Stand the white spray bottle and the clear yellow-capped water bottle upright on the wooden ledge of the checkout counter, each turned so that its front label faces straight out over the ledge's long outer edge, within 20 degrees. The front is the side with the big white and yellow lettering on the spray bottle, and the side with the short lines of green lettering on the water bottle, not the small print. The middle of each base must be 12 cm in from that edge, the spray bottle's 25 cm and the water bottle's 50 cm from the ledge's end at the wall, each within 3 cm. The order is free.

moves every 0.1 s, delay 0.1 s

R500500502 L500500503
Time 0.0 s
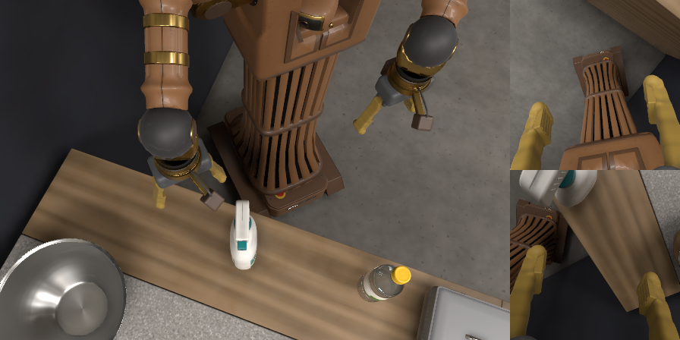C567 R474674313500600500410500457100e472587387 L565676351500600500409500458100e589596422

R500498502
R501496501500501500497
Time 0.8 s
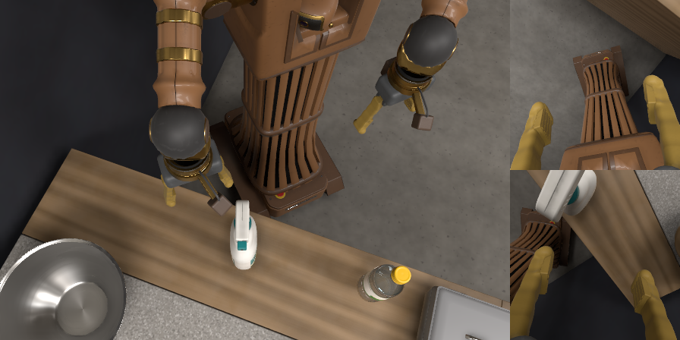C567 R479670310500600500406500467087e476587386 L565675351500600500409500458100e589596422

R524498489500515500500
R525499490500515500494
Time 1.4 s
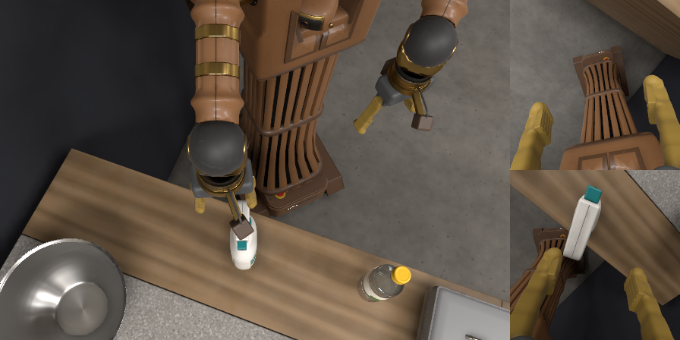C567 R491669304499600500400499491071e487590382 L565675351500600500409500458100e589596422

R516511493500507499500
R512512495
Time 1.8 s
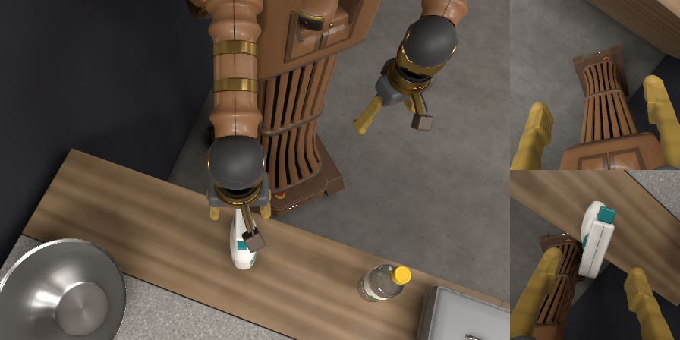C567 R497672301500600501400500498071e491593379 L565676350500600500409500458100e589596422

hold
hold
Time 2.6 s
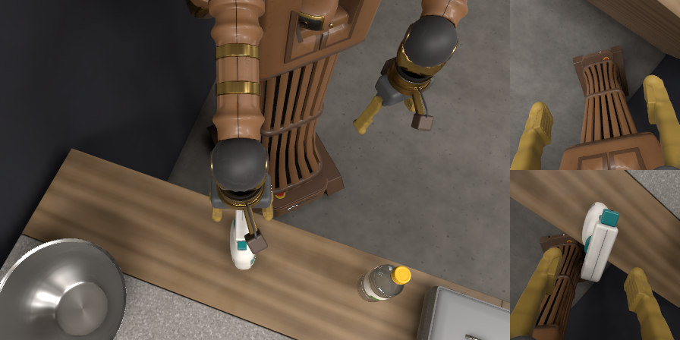C567 R497673301500600500400500498071e491593378 L565675351500600500409500458100e589596422

hold
hold
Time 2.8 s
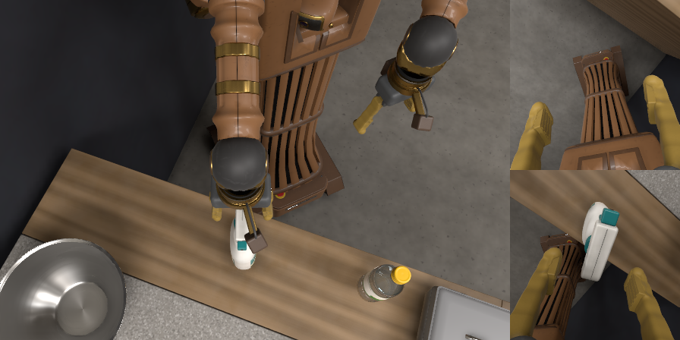C567 R497673301500600500400500498071e491593378 L565676351500600500409500458100e589596422

hold
hold
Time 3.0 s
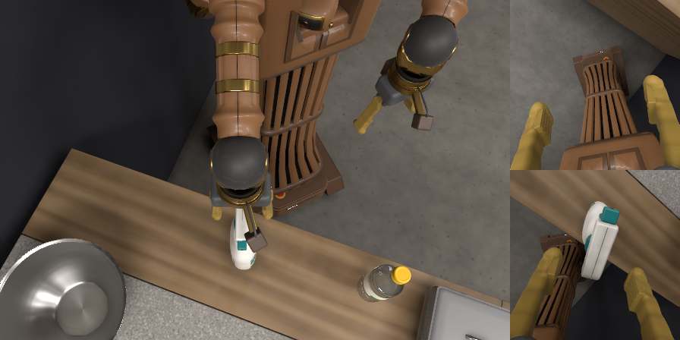C567 R497673302500600500400500498071e491593379 L565675351500600500409500458100e589596422

R499502502500500500496
R499506502500500500489
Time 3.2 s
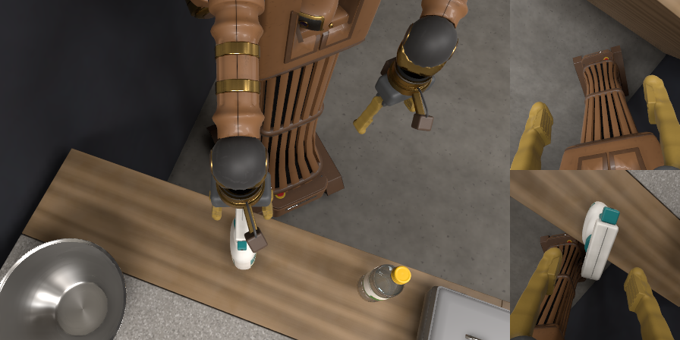C567 R497673302500600500400500498071e491593379 L565675351500600500409500458100e589596422

R499511502
R500515501500500500493
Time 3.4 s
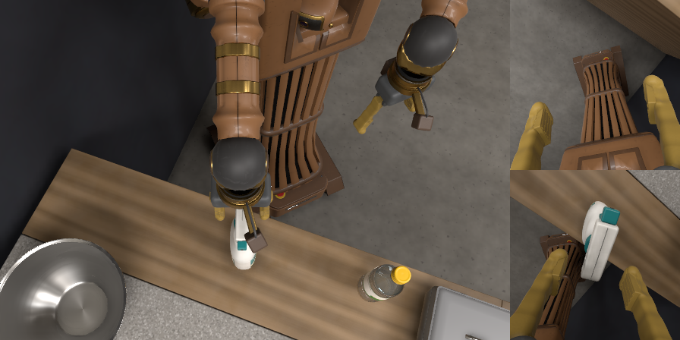C567 R497674302500600501400500498060e491593378 L565675351500600500409500458100e589596422

R499518501
R499520502500500500497
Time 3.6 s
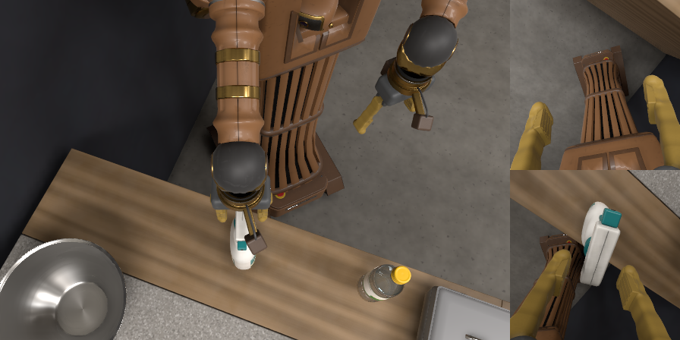C567 R497676301500600501400500498053e492594378 L565675351500600500409500458100e589596422

R499518502
R499514503
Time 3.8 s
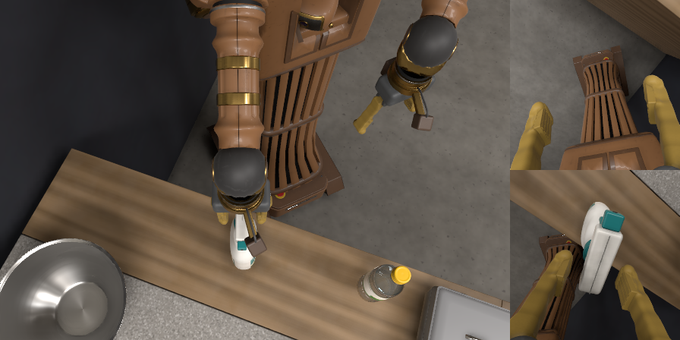C567 R497680301500600501400500498050e492594376 L565675351500600500409500458100e589596422

R499508502
hold
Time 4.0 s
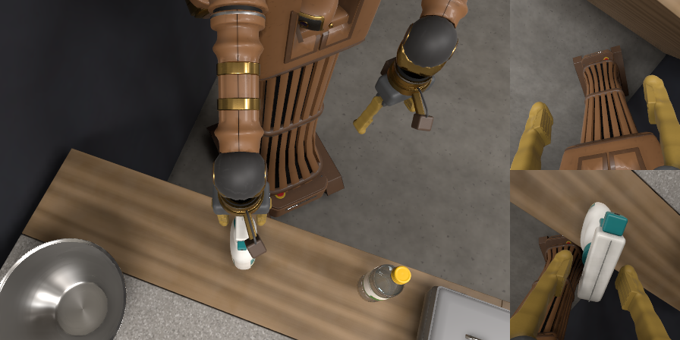C567 R497682301500600501400500498050e492595376 L565675351500600500409500458100e589596422

hold
hold
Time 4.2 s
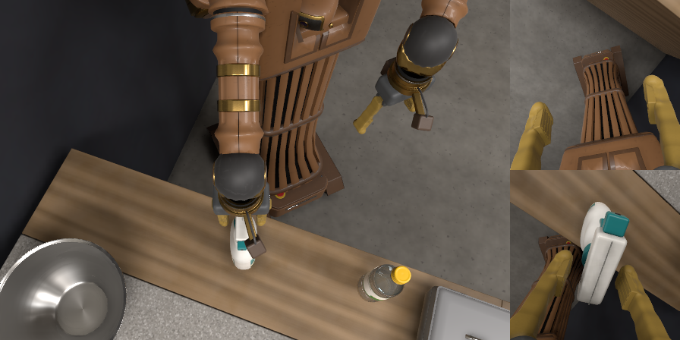C567 R497683302500600501400500498050e492595375 L565675351500600500409500458100e589596422

hold
R499499502499500500460
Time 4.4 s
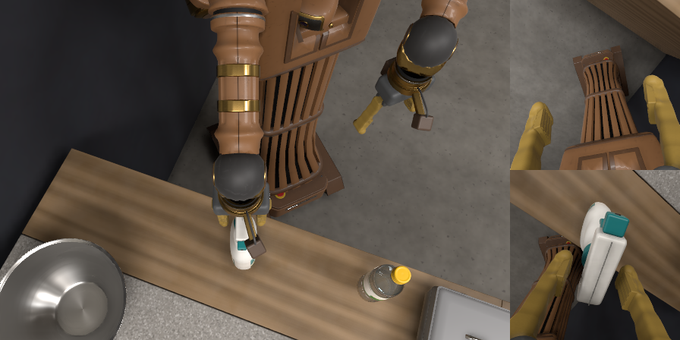C567 R497683301500600501400500498050e492595375 L565675351500600500409500458100e589596422

R499499502499500500460
R499499502499500500460
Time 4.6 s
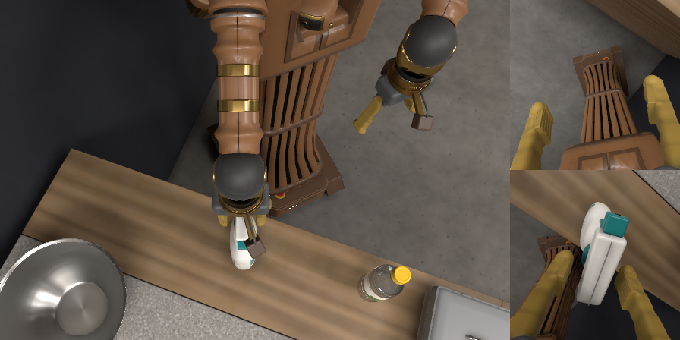C567 R497683301500600500400500498043e492595375 L565675351500600500409500458100e589596422

R499499502500500500465
hold
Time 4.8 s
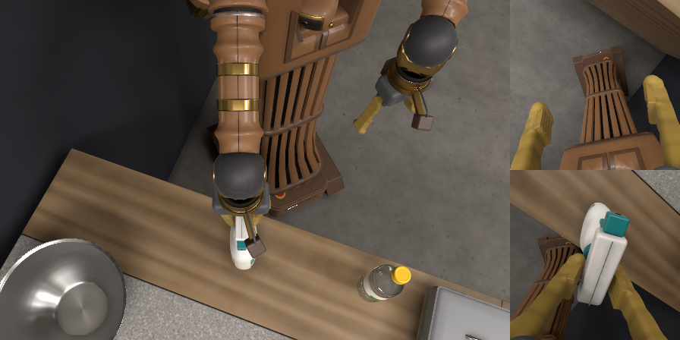C567 R497683302500600500400500498023e492595375 L565675351500600500409500458100e589596422

hold
hold
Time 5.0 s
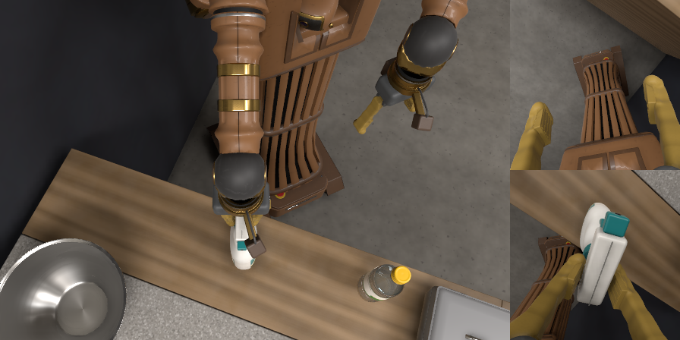C567 R497683301500600500400500498023e492595375 L565675351500600500409500458100e589596422

hold
R499498502
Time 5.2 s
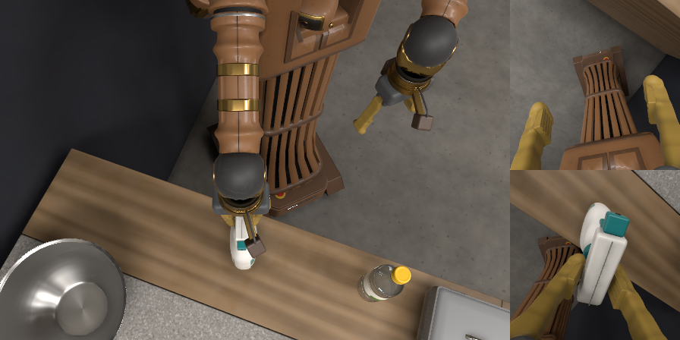C567 R497683301500600500400500498023e492595375 L565675351500600500409500458100e589596422

R499497502
R499495502
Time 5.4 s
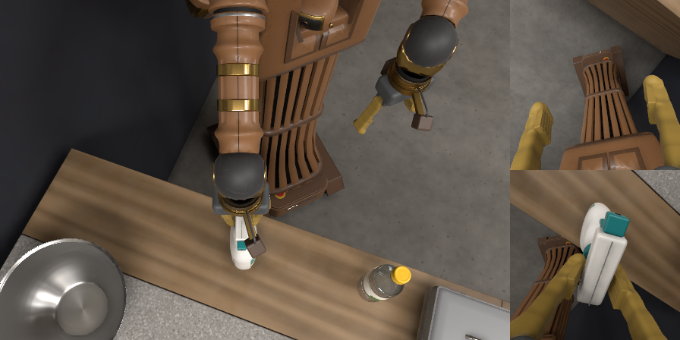C567 R497683301500600500400500498023e492595375 L565676351500600500409500458100e589596422

R499492502
R499487502
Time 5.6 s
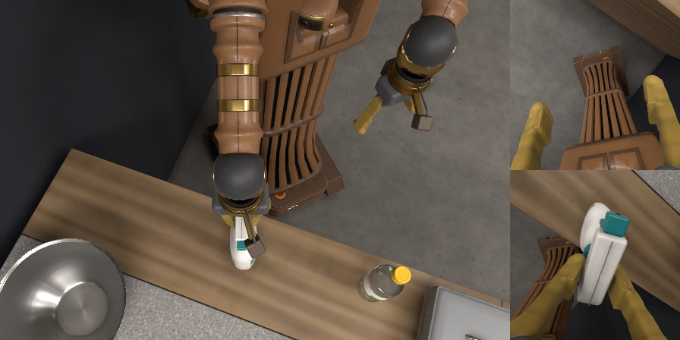C567 R497683301500600500400500498023e492595375 L565676350500600500409500458100e589596422

R498483502
R497481503499499500500
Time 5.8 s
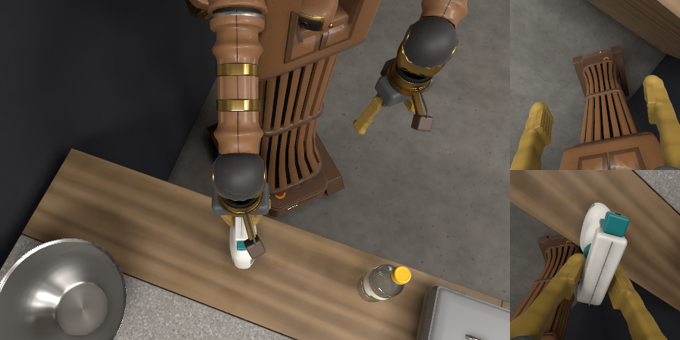C567 R497682301500600501400500498023e492595376 L565676350500600500409500458100e589596422

R496478504
R494480503499497500500
